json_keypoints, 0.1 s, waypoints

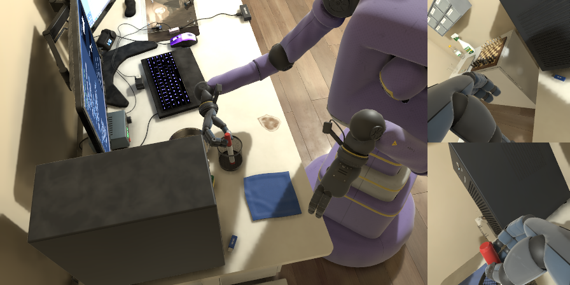R 433 -412 123, 10 96 -27, 99 -8 9, 12, tips 17 26 106, 26 54 106, 7 54 106. L 523 -59 266, 0 0 -100, -100 0 0, 83, tips 17 11 104, 26 -92 107, 7 -92 107. Camera 982 3 1095, -44 -37 -82, -57 82 -7
{"right": {"points": [421.0, -527.1, 156.1, 416.8, -411.0, 121.8, 448.8, -413.5, 124.7], "thumb": [16.6, 26.4, 105.7], "index": [26.3, 54.2, 106.0], "middle": [7.2, 54.2, 106.0]}, "left": {"points": [523.1, -58.9, 385.8, 471.5, -58.7, 265.9, 574.1, -58.7, 265.7], "thumb": [16.8, 10.8, 104.2], "index": [26.3, -91.8, 106.6], "middle": [7.2, -91.8, 106.6]}}

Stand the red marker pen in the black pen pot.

{"right": {"points": [421.5, -527.1, 148.8, 423.3, -411.4, 115.3, 443.1, -413.0, 117.1], "thumb": [17.2, 50.6, 96.5], "index": [26.3, 38.3, 98.5], "middle": [7.2, 45.3, 102.5]}, "left": {"points": [523.1, -58.9, 385.6, 471.7, -58.7, 265.7, 574.3, -58.8, 265.5]}}
